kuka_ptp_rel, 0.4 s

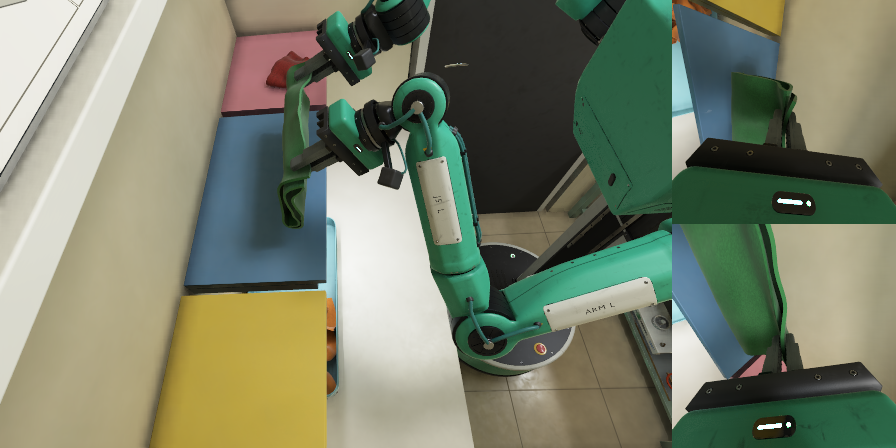R joints 118 32 -107 106 51 -68 -2, 719 -113 591, 86 -1 -51, 50 -4 86, 8. L joints 63 12 -36 106 9 -102 126, 716 103 589, 86 4 -51, 51 -2 86, 7. Torso joints 826. Base. Camera 631 468 1027, 6 -50 -86, -100 2 -8

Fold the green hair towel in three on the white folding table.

R: PTP_REL {A1 -3.19, A2 -3.31, A3 0.26, A4 -11.50, A5 1.12, A6 5.97, A7 -6.17}
R: GRIP(6.8)
L: PTP_REL {A1 2.80, A2 -1.71, A3 0.57, A4 -11.91, A5 0.48, A6 7.99, A7 -2.14}
L: GRIP(6.8)
SET_torso({t1 1.5})
